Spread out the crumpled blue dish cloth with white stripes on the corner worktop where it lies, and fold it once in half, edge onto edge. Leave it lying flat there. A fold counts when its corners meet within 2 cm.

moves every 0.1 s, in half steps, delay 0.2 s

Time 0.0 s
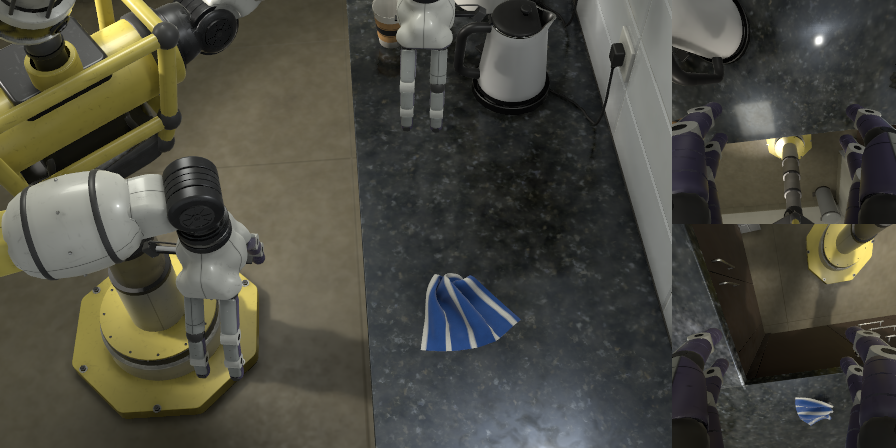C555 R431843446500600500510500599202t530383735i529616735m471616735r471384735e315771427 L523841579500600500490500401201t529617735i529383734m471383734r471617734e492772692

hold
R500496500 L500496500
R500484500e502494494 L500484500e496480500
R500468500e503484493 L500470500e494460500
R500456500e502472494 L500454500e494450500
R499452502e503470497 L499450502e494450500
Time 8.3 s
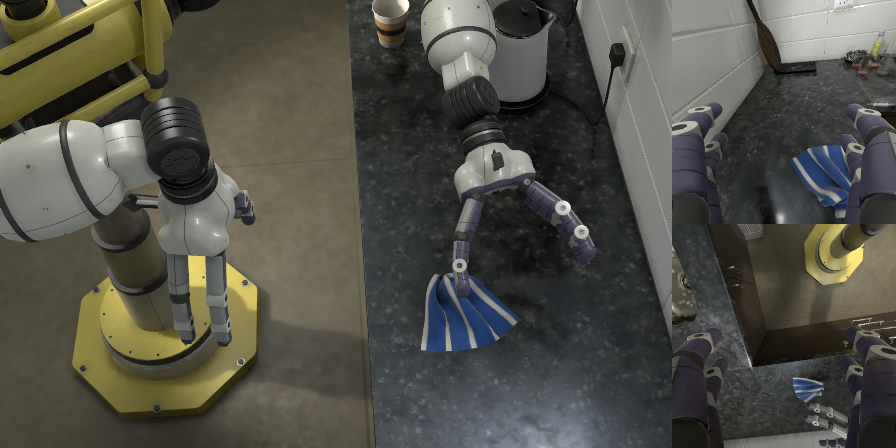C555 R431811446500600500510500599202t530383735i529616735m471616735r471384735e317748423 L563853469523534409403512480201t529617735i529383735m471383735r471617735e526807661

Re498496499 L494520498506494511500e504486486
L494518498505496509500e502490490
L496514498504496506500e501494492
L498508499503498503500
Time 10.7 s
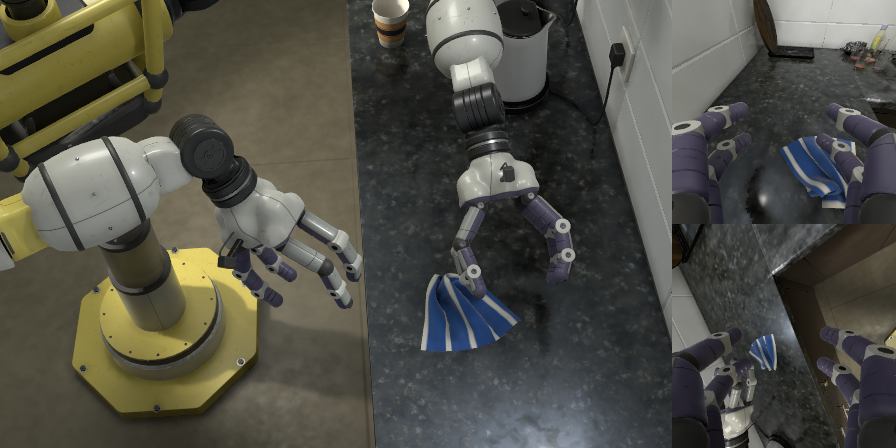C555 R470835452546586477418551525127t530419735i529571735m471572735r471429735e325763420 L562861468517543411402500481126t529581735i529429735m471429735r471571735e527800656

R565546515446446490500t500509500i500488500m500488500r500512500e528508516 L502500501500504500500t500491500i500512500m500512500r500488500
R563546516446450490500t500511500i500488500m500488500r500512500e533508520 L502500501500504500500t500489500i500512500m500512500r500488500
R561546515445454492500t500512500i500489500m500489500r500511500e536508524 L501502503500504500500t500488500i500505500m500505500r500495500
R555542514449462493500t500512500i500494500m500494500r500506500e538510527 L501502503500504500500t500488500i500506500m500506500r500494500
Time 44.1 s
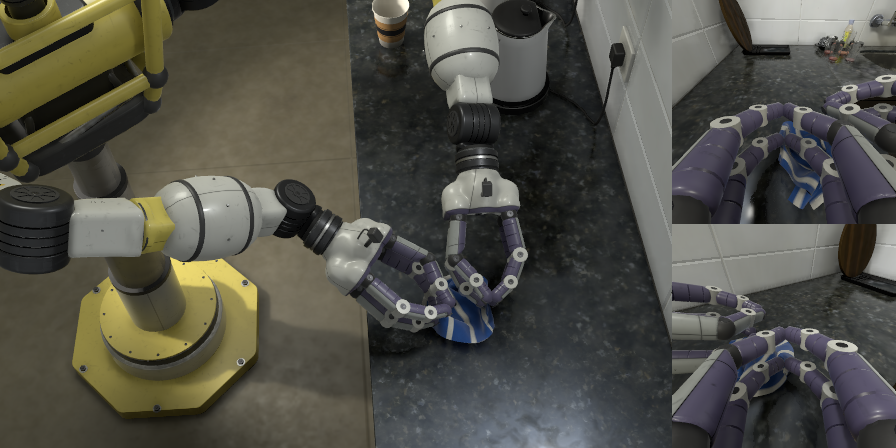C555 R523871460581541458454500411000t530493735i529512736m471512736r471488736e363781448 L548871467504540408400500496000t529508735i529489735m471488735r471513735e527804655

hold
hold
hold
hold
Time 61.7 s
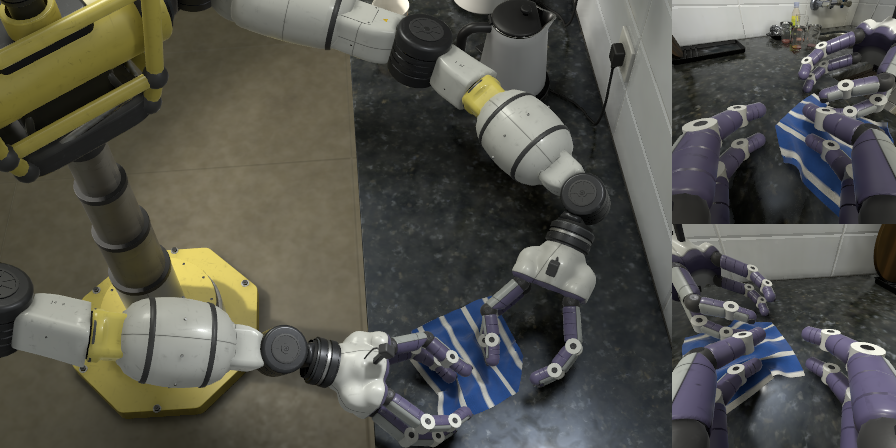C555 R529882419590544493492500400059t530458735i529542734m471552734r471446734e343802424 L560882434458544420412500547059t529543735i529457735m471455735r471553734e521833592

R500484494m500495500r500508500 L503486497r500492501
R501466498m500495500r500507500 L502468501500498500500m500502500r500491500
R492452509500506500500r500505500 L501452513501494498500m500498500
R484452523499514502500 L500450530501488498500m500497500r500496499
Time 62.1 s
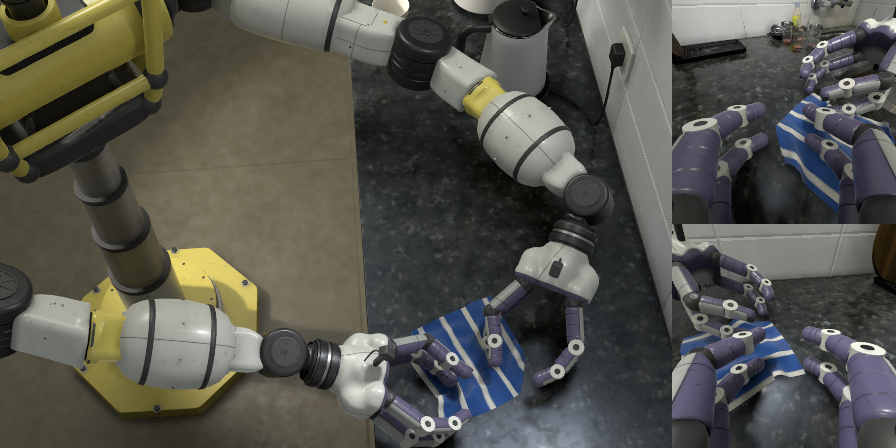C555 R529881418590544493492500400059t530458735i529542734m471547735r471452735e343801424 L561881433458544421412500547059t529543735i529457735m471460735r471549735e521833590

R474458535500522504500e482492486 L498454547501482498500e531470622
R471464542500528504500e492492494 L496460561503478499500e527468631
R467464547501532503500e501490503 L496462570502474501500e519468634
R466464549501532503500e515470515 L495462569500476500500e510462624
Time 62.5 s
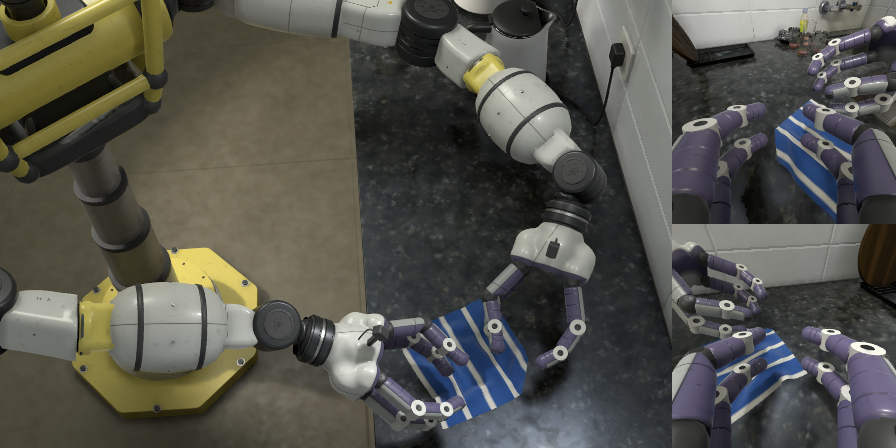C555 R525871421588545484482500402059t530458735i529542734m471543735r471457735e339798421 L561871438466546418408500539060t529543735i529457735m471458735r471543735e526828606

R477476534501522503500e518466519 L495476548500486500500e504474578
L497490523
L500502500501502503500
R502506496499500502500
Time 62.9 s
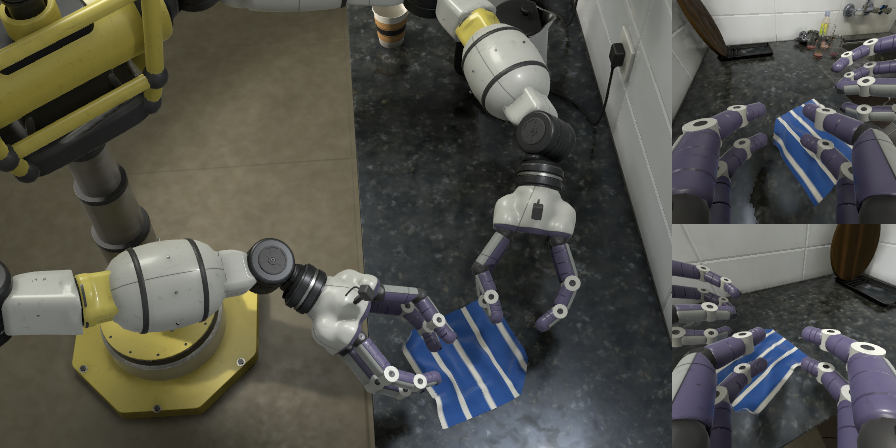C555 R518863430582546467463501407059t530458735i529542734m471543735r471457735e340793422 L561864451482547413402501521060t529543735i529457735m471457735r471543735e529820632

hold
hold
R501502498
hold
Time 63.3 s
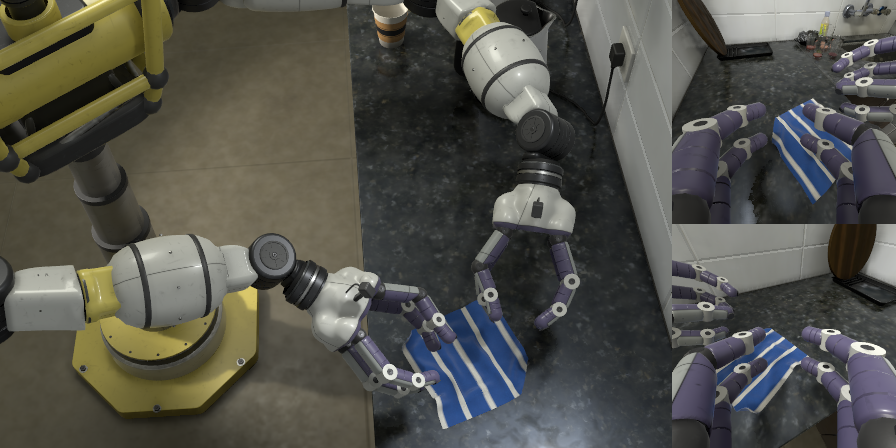C555 R518864430582547466462500408059t530458735i529542734m471543735r471457735e341792423 L561864451481547414402500522060t529543735i529457735m471457735r471543735e529820632

R501502498 L500502500
hold
hold
R500500500
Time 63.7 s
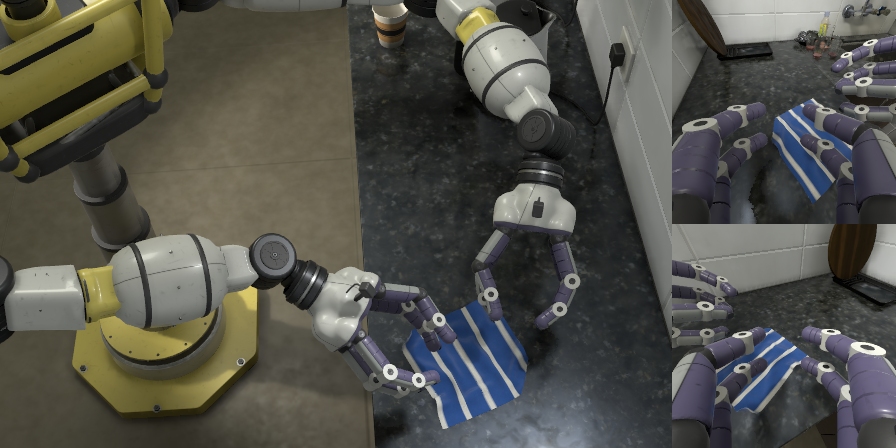C555 R518864429582547466462500408059t530458735i529542734m471543735r471457735e341792423 L561864451481547414402500522060t529543735i529457735m471457735r471543735e529820631

hold
R499502508500496500500t500510500i500491500m500490500r500510500 L498502495t500490500i500509500m500510500r500490500
R495512528499482497500t500503499i500497499m500496499r500503499 L493508480497502501500t500497499i500503499m500503499r500497499
R491518546500470496500t500509497i500487497m500486496r500513497 L488512467496504500500t500491498i500513497m500513497r500487497
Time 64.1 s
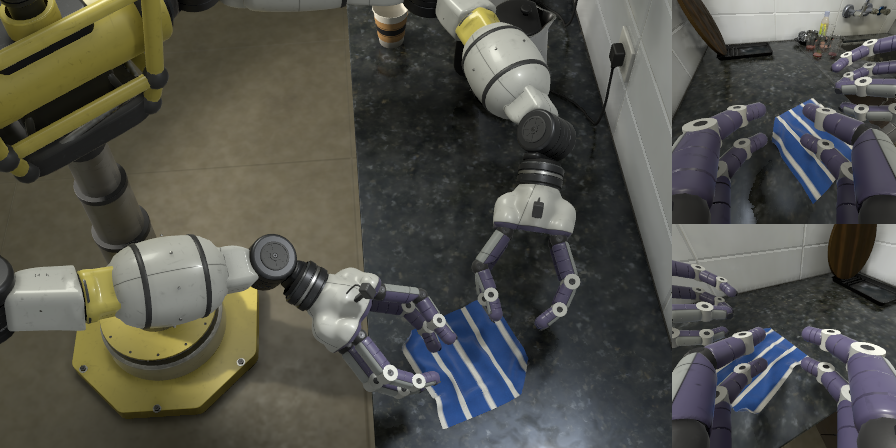C555 R518864429582547466462500408059t530458735i529542734m471543735r471457735e341792423 L561864451481547414402500522060t529543735i529457735m471457735r471543735e529820631

R488522549500466496500t500505500i500496500m500495500r500505500 L484516461496504500500t500495500i500505500m500505500r500495500
R490520554500466496500t500503501r500503501e469514476 L482516460493504501500t500497501i500502501m500503501r500498501
R490520554500464494500t500502502i500499502m500500502r500501502 L486514461493504501500t500498501i500501502m500501502r500499502
R490520554502464494500t500505498i500492498m500492498r500508498e474534478 L485516463495504502500t500494498i500509498m500509498r500491498
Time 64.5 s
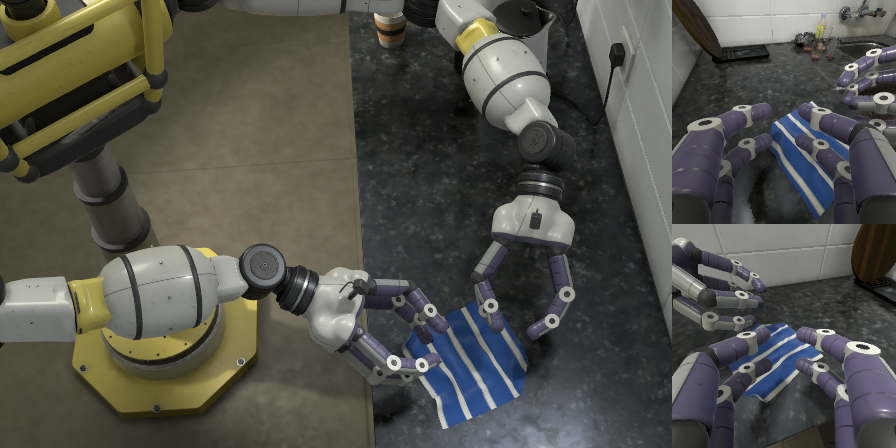C555 R517867438587545480478500402039t530467733i529532733m471531733r471468733e336795419 L558867445478545413403500525039t529533734i529468733m471468733r471532733e529824626

R489522547502466496500t500501500i500498500m500499500r500502500e472538479 L488514462495502502500t500498500i500502500m500502500r500498500
R490522544502468496500e480540485 L488518467496502500500m500499500e494518474
R490528533502476496500t500498501m500503501e485540489 L490524478496502500500e494512482
R491528520502486496500e488540493 L497522486e494516489
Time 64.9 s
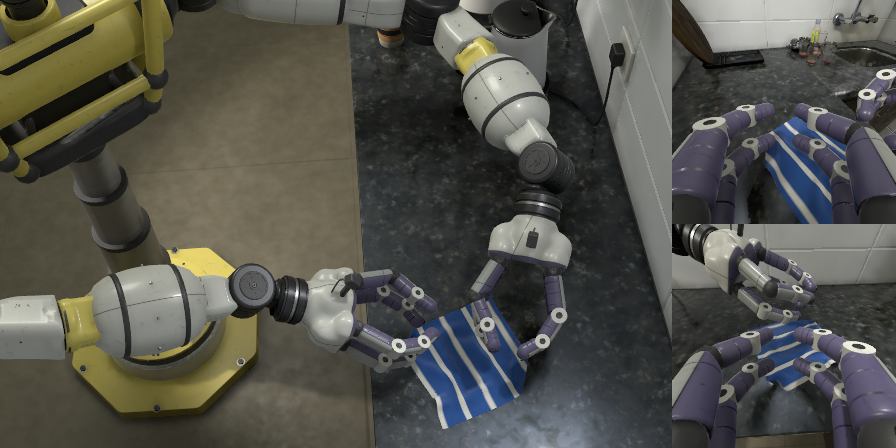C555 R515871451591542502503499400032t530471733i529528733m471528733r471472733e331801415 L555869437474541412404500528030t529529733i529472733m471473733r471528733e527829618

R487534514e488544493 L497530497e495520496
R487526510e482550490 L500528500e497514501
R477520508e475548487 L502524501
R472510510e469540485 L500518500
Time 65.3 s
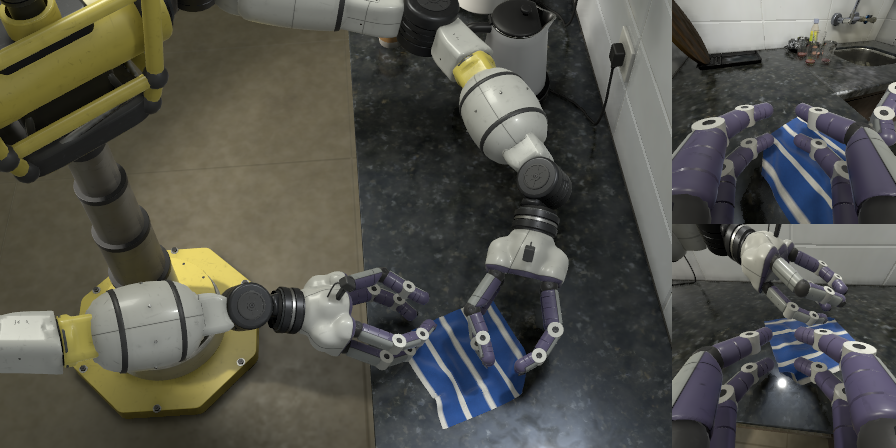C555 R513878457590541513514499401036t530469734i529530734m471530734r471470734e329810413 L553875433473539412404500529035t529531735i529469734m471470734r471531734e526833614

R473508512 L498518499
R479510513 L500520500
R483512508 L502522501
R489510506 L500520500
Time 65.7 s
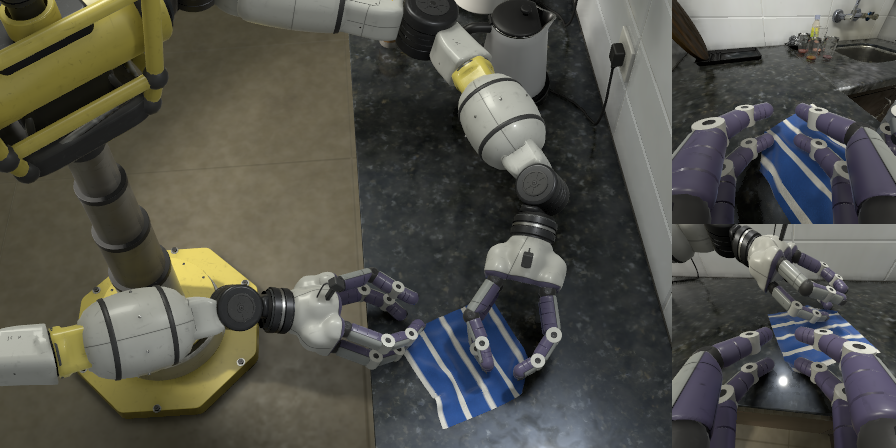C555 R508881459590541513514500401036t530469734i529531734m471530734r471470734e323818411 L553879433473539412404500529035t529531735i529469734m471470734r471531734e526835614

R494508504
L499510502
hold
Lm500499501
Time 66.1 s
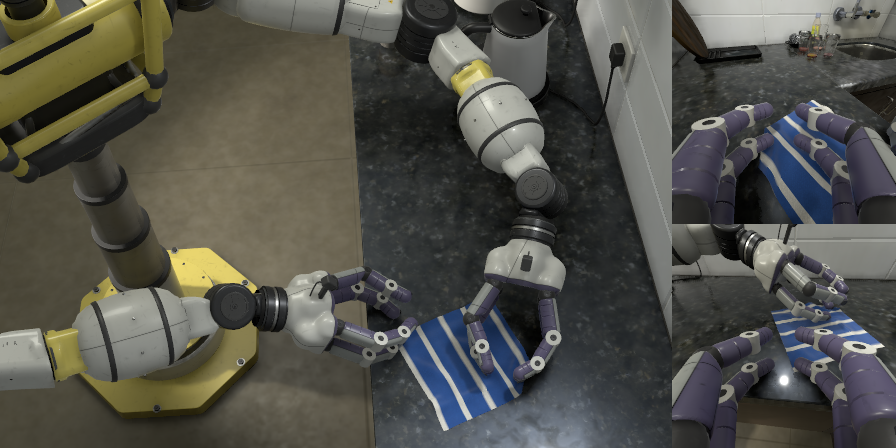C555 R505882461591540513514499401036t530469734i529531734m471531734r471470734e321821410 L554882433474539412404500529035t529531735i529469734m471470734r471531734e525837613

Rr500498500 Lt500495500i500504500m500504500r500496500
Rr500498501 L496510500
L493510501t500495500i500504500m500504500r500496500
L492510503t500495500i500504500m500504500r500496500
Rr500497501 L492510503t500495500i500504500m500504500r500496500
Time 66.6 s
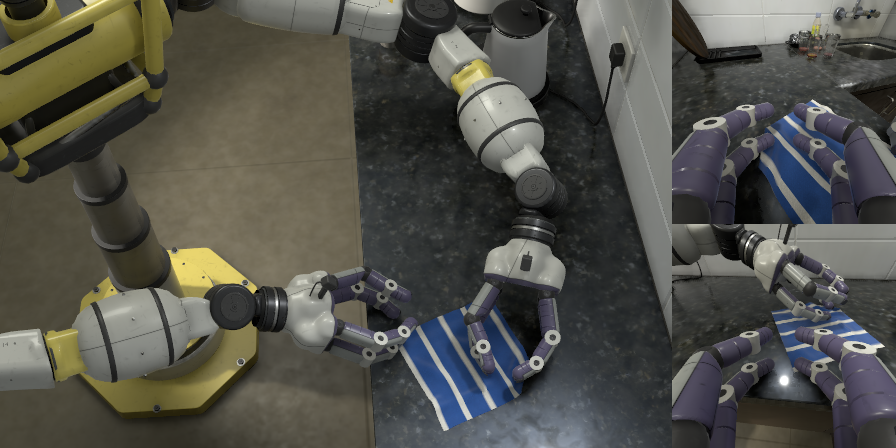C555 R505882461591540513514500401036t530469734i529531734m471531734r471470734e321821410 L553882434474539412404500529029t529527735i529472734m471471734r471528734e525837614

L492510503t500495500i500504500m500505500r500496500
L490510502t500495500i500504500m500505500r500496500
Rm500500501 L490510502t500495500i500504500m500505500r500496500
L490510502t500495500i500504500m500505500r500496500
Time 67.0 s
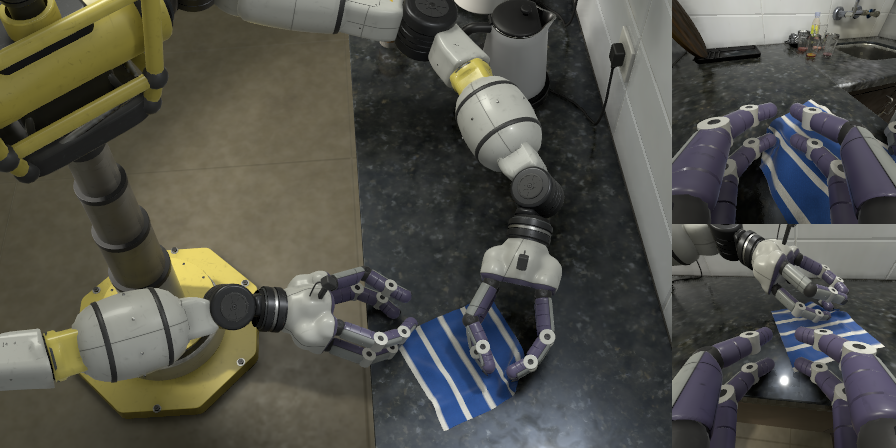C555 R505882460591540513514500401036t530469734i529531734m471531734r471470734e321821410 L552882434474539412404501528018t529521734i529477734m471474734r471523734e525837615

Rr500496501 L490510502t500495500i500504500m500505500r500497501
Lt500495500i500504500m500505500r500497501
L496510500t500495500i500504500m500505500r500496500
L496510500t500495500i500504500m500506500r500495500
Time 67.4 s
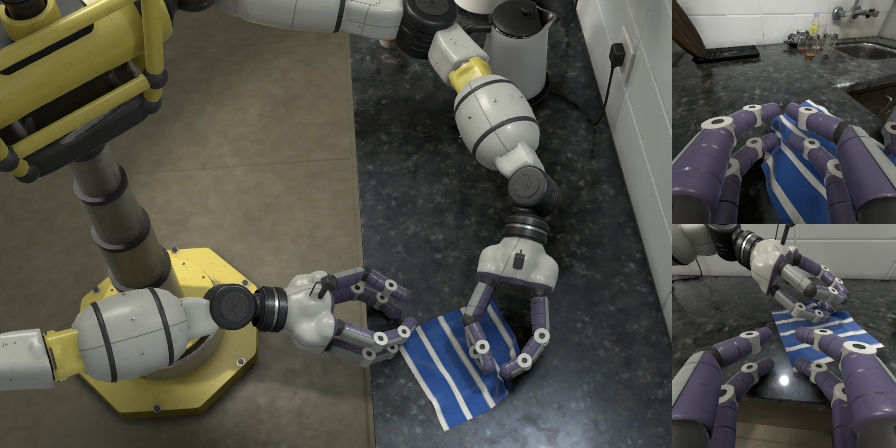C555 R505882460591540513514499401036t530469734i529531734m471531735r471470734e321821410 L550882435474539412404501528007t529514734i529481734m471479735r471518734e526836617

Lt500495500i500505500m500506500r500495500
Lt500496500i500505500m500506500r500495500
Rm500500499 Li500506500m500506500r500495500
Li500507499m500507499r500495500
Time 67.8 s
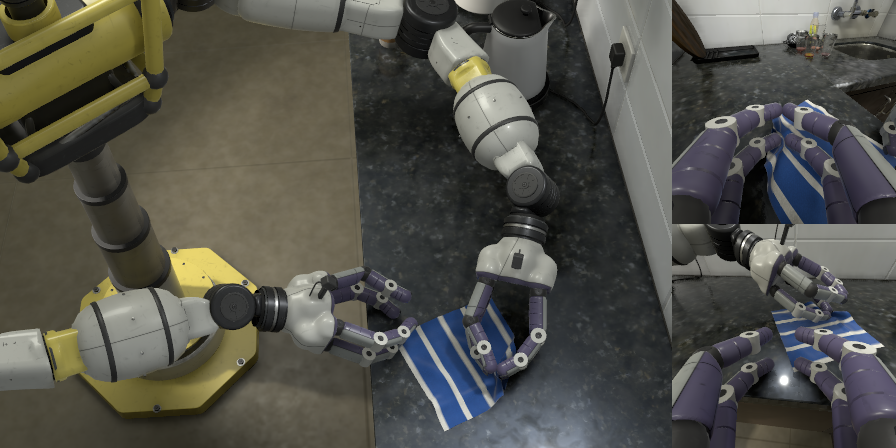C555 R505882460591540513514499401036t530469734i529531734m471531735r471469735e321821410 L550882435474539412404501528000t529508735i529485735m471484735r471513735e526836617

Lt500497499i500508499m500502499r500494500
Li500509499r500497499
Rr500496501 Lt500492497i500510496m500510496r500491496
Lt500485493i500520490m500521491r500481491
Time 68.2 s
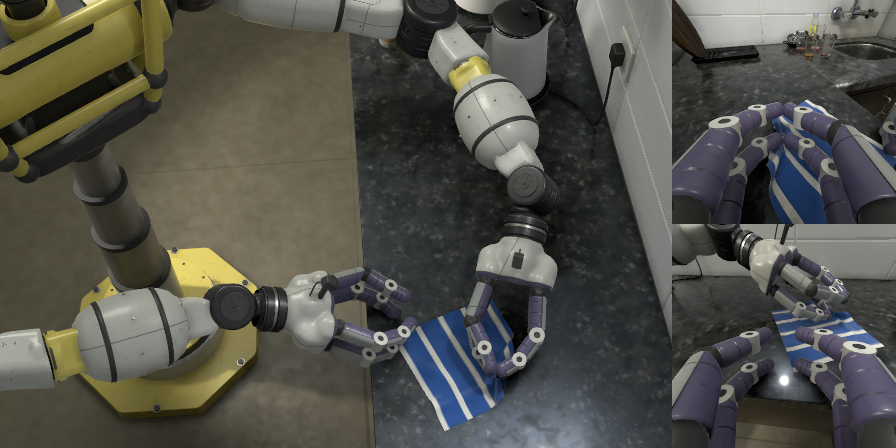C555 R505882460591540513514500401036t530469734i529531734m471531734r471470734e321821410 L550881435474539412404501529000t529509736i529487736m471486736r471511736e526836617

Lt500477489i500530484m500532485r500470485
Lt500474487i500535481m500536482r500466482
Rm500500501 Lt500475487m500536482r500466481
hold
hold
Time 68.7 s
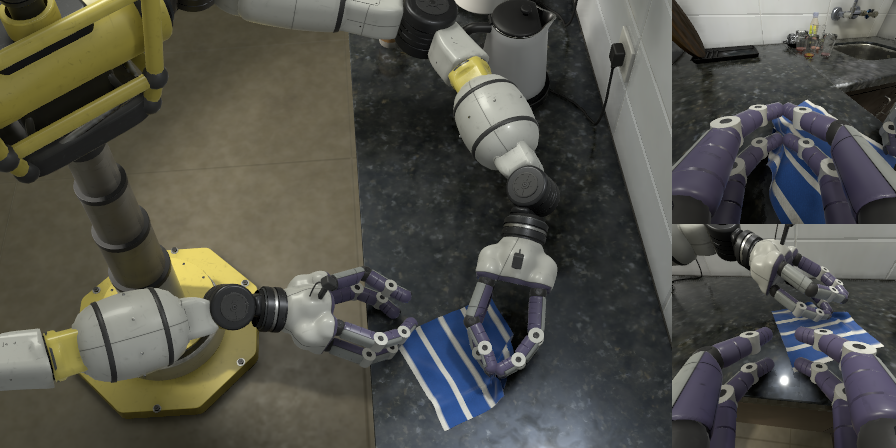C555 R505882460591540513514500401036t530469734i529531734m471531734r471469734e321821410 L550882435474539412404500529000t529507735i529488736m471487735r471510735e526836617

hold
Rm500501500
hold
hold
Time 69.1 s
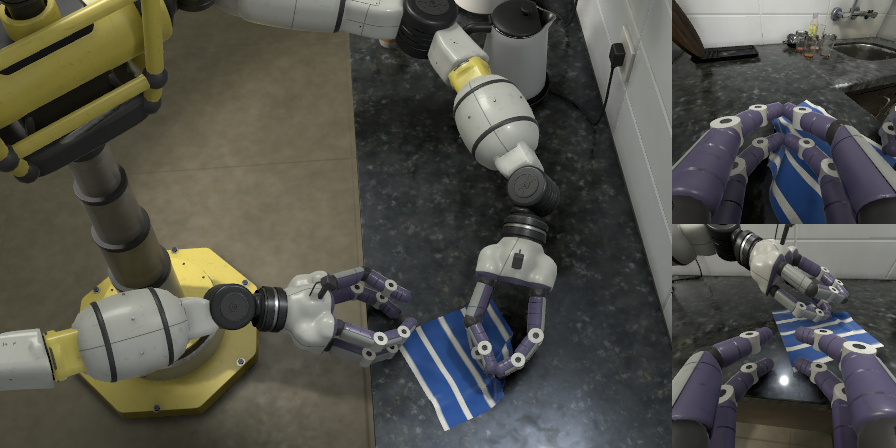C555 R505882460591540513514500401036t530469734i529531734m471531735r471469734e321821410 L550882435474539412404500529000t529507735i529488736m471488735r471511735e526836617

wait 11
Rr500497502
hold
hold
hold
Rr500497501
hold
hold
hold
hold
hold
hold
hold
Rr500496500
hold
hold
hold
Rr500497501
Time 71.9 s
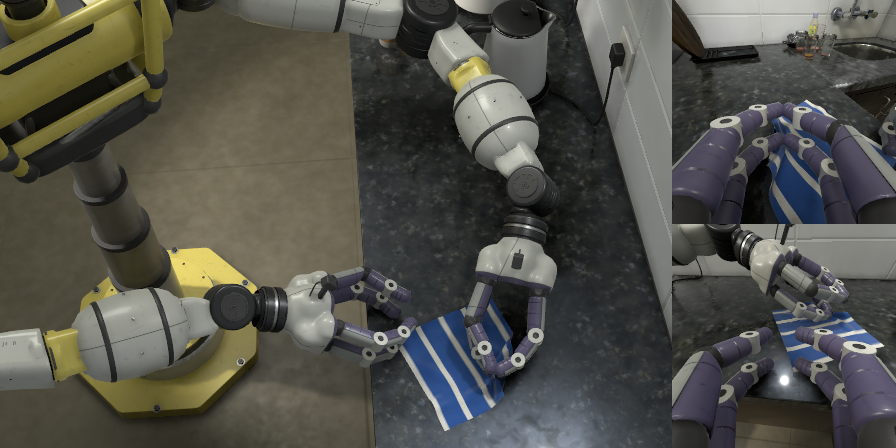C555 R505882460591540513514500401036t530469734i529531734m471531735r471469734e321821410 L550882435474539412404500529000t529507735i529488736m471488735r471511735e526836617

hold
hold
Rr500498501
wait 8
Rr500498501
hold
hold
hold
L493498501501502492500
L488486502502504486500
L486474503503506482500
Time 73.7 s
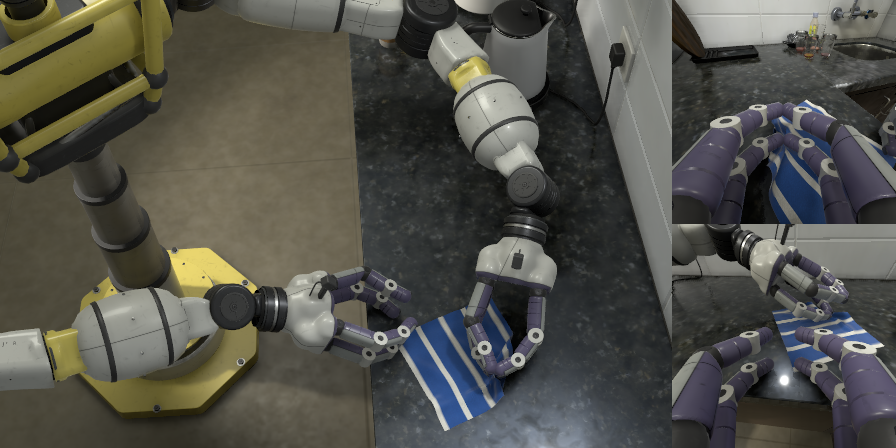C555 R505882461591540513514500401036t530469734i529531734m471531735r471469735e321821410 L550882435474539412404500529000t529507735i529488736m471488735r471511735e526836617

L486470503502506479500
Rr500499501 L485478505501508477500e507470509
L483486504498512473500e505476509
L485490505497512471500
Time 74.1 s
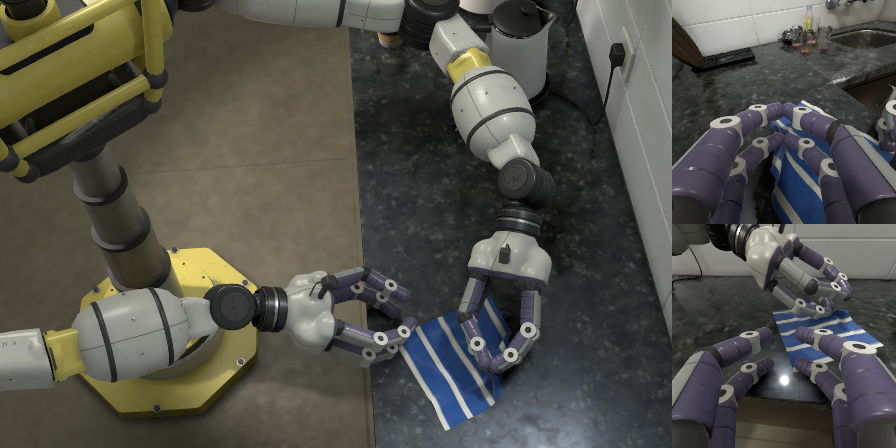C555 R505882460591540513514500401036t530469734i529531734m471531735r471469735e321821410 L547877435476543413406513532000t529507735i529488736m471488735r471511735e527831619

Rm500499500 L485490505497512471500
L482492506499514471500
L483492504499514471500
L488494503499514471500
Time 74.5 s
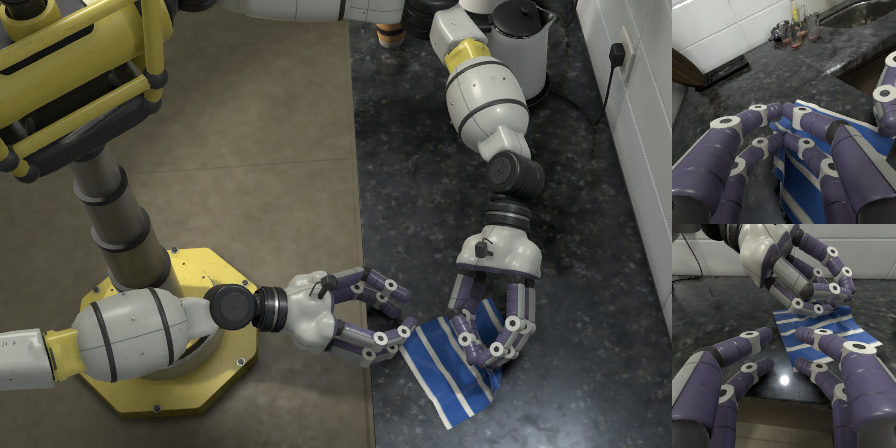C555 R505882461590540513515500401036t530469734i529531734m471531735r471469735e321821410 L543875437479546414414534539000t529507735i529488736m471488735r471510735e528827622

L485496505497516471500r500468483
L487498505497516471500
R501508498500500500500 L487500505495516470500
L489504506495516470500t500503499i500502499m500499500r500501500
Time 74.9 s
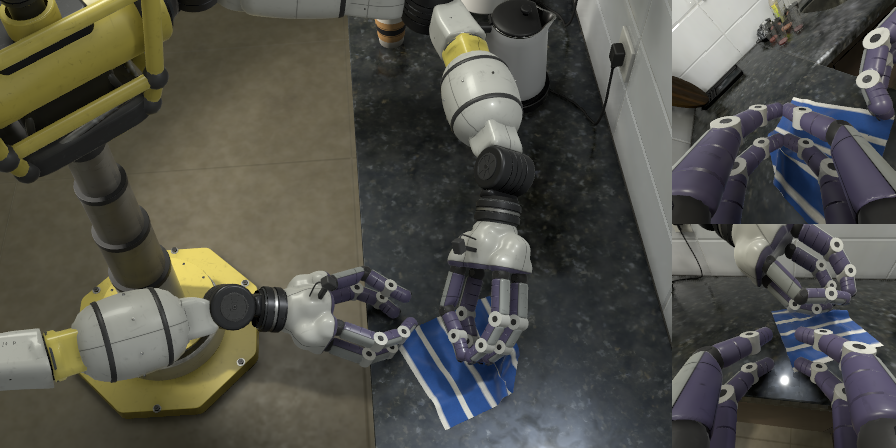C555 R505882461590540513515500401036t530469734i529531734m471531735r471469735e321821410 L540873438481550415429552547000t529507735i529488736m471491734r471509734e528825623

L489506506495516470500i500501499e501494507
L489504506497516471500t500503499m500499500r500501500e501494509
L489504506497516471500t500497498i500506497m500505498r500495497e500498511
Rm500501500r500499500 L489506506497516471500i500505497m500505498e500500504
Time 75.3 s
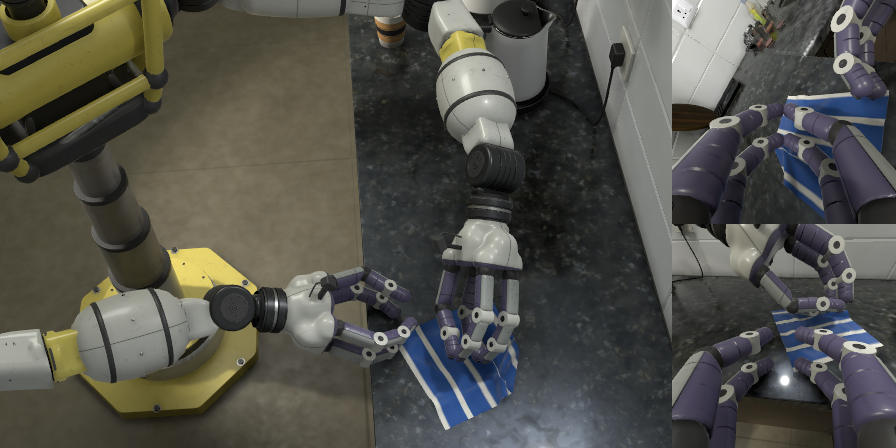C555 R505882460591540513515500401036t530469734i529531734m471531735r471469735e321821410 L538874439483551416449569552000t529511735i529488736m471489735r471511735e529824625

L491506505497516471500t500495498i500507497m500507497r500493497e500500504
L491506505495516470500t500497498i500504498m500504498r500496498e501498509
L493506506496516472500t500497499e500500504
L496502505498510484500
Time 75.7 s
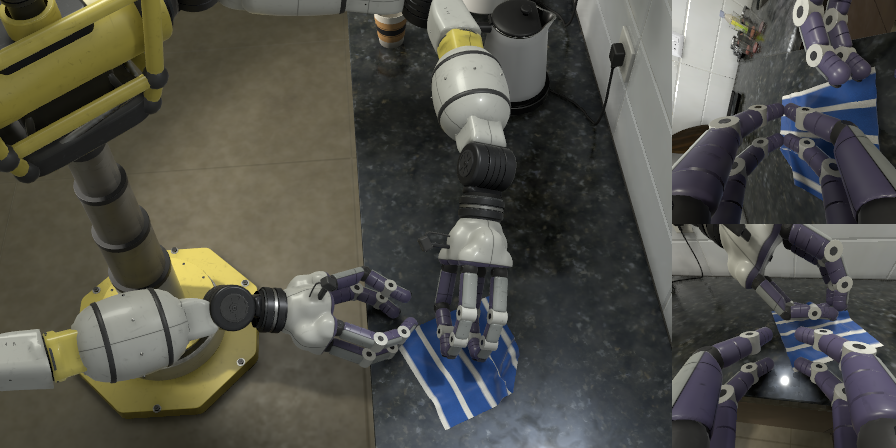C555 R505882460591540513515500401036t530469734i529531734m471531734r471469735e321821410 L535875440485552416473579554000t529511734i529489735m471489734r471511734e529824627

hold
L500504500502500501500t500498499
Rm500500501 Lm500503499
L501500498501498503500i500503499r500497499
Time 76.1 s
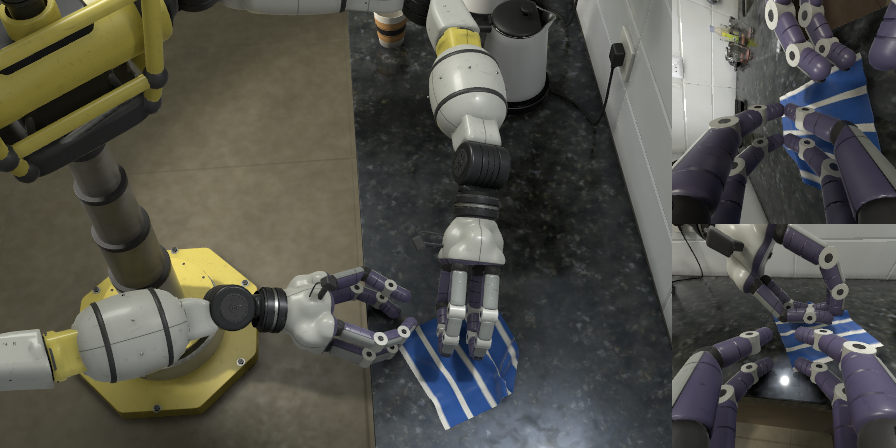C555 R505882460591540513515500401036t530469734i529531734m471531734r471469735e321821410 L534875441486553416488583554000t529511734i529489735m471489734r471511734e529824628

L503496499502494512500t500505500i500496500m500496500r500504500
Rr500499500 L508492497501488522500t500517500i500483500m500483500r500517500
L510490496501486529500t500517499i500475500m500475500r500525500
Rm500501500 L510490496501486529500t500519500
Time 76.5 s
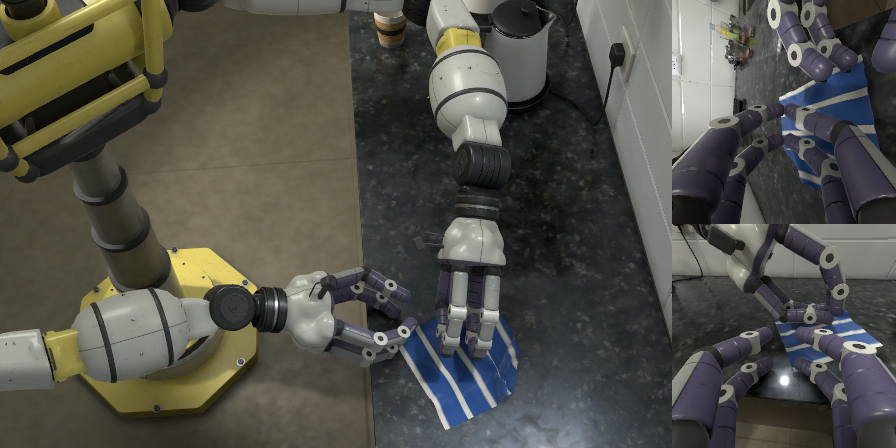C555 R505882460591540513515500401036t530469734i529531734m471530735r471469735e321821410 L534875441486553416484582555000t529512734i529488735m471488734r471512734e529824628

L510492496502486527500
L510492496502486527500i500497500m500497500r500503500
L511492494504486528500t500501500
L513492495504486528500
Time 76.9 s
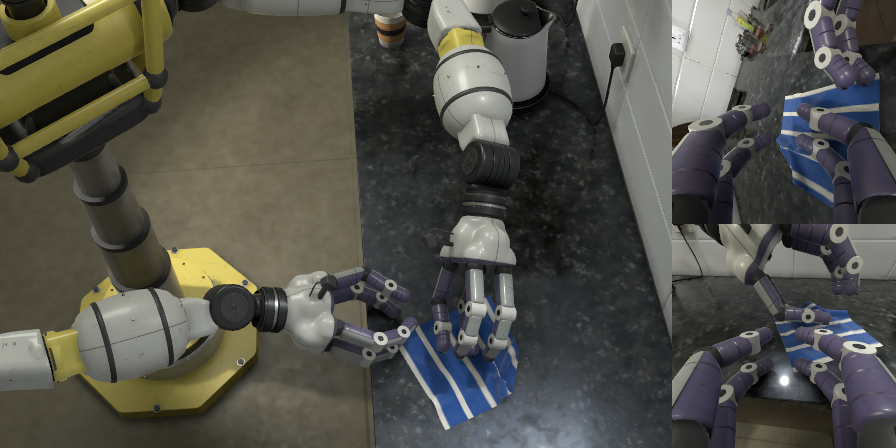C555 R505882460591540513514500401036t530469734i529531734m471530735r471469734e321821410 L536873440483551416461575553045t529535734i529464735m471464734r471536734e529824627

L510492496502488527500t500499500i500501500m500501500
L512496497501488529500r500499500
Rm500501500r500500501 L515500495501486529500t500499500
L516504494503486529500i500501500m500501500e499502491
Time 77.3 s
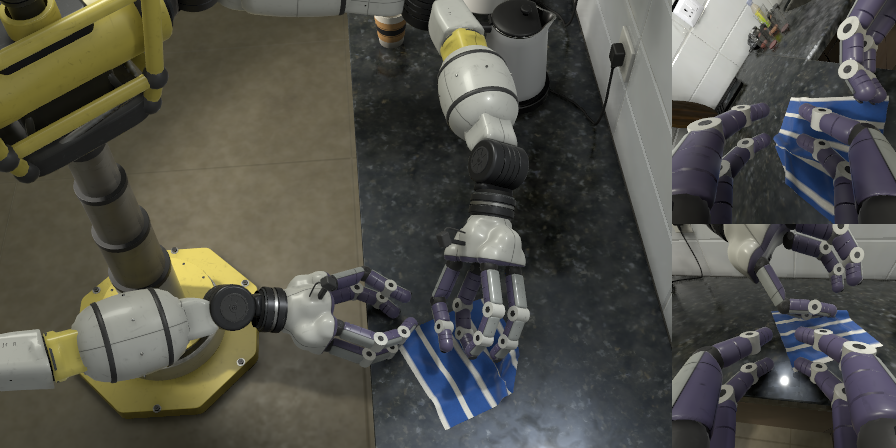C555 R505882460591540513515500401036t530469734i529531734m471530735r471469734e321821410 L539871439481549415440563550046t529536734i529464735m471464734r471536734e528825626

L517506496503486529500e499506491
L519506497502488531500e499510493
L519512497502488531500
Rr500499500 L519510495503488529500
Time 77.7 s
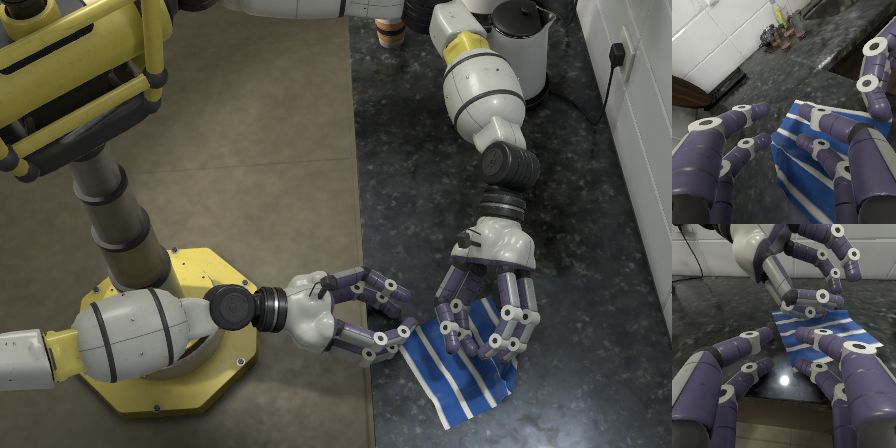C555 R505882461591540513515500401036t530469734i529531734m471531734r471469735e321821410 L542871438479547414423546544044t529535734i529465735m471465734r471535734e528826624

L519510497503488529500
L519510497502488531500
Rm500501501 L519514497503488529500
L517514496502488525500
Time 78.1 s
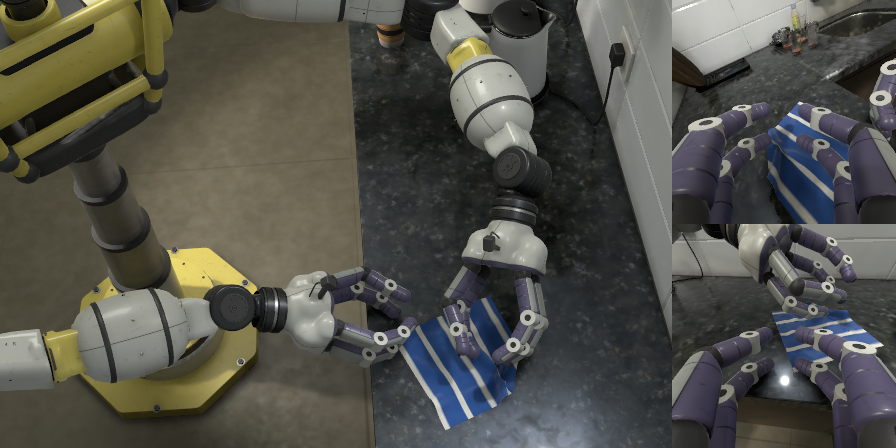C555 R505882461591540513515500401036t530469734i529531734m471531734r471469735e321821410 L546872437476544413411524537044t529535734i529465735m471465734r471535734e528829622

R501506498 L512518498503492519500
L506524500502496512500
L504526500500496506500
L503526499498496504500e497512501
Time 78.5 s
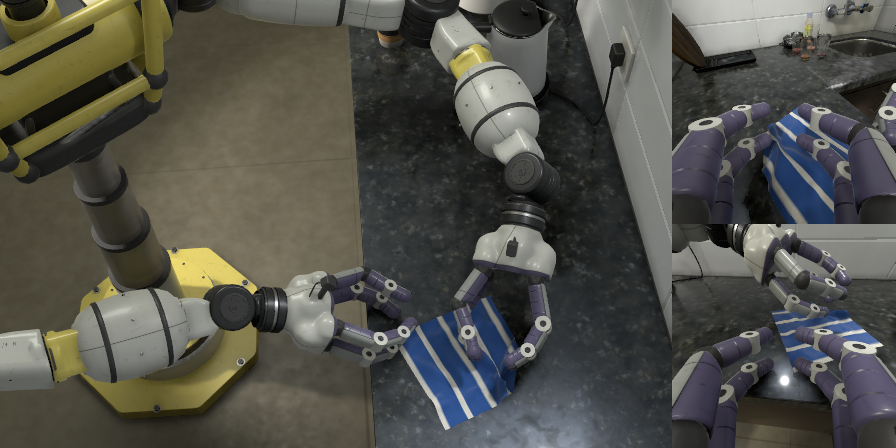C555 R505882460591540513515500401036t530469734i529531734m471531735r471469735e321821410 L549875437474541413405505531044t529535734i529465735m471465734r471535734e527832619

L500526500498498504500e498510499
Rm500501500 L500526500498498504500
L500518500
hold
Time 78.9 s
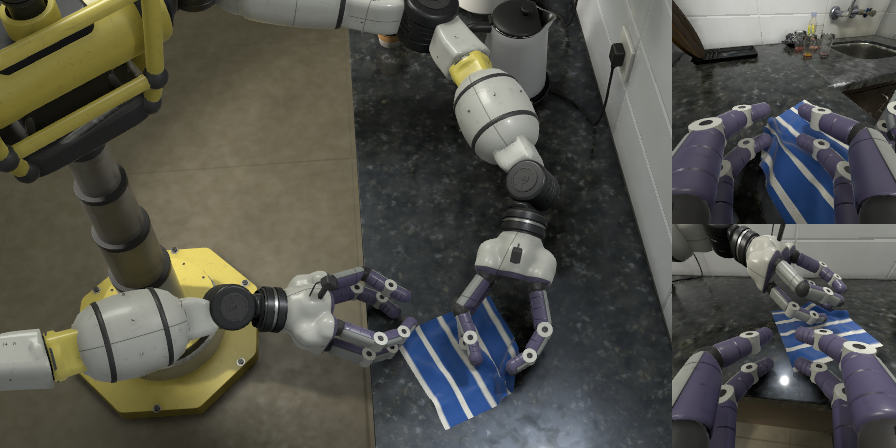C555 R505882460591540513515500401036t530469734i529531734m471531735r471469735e321821410 L549881437474539412404501529044t529535734i529465735m471465734r471535734e526835619

hold
hold
L495510502t500496500i500505500m500504500r500496500
L490510504
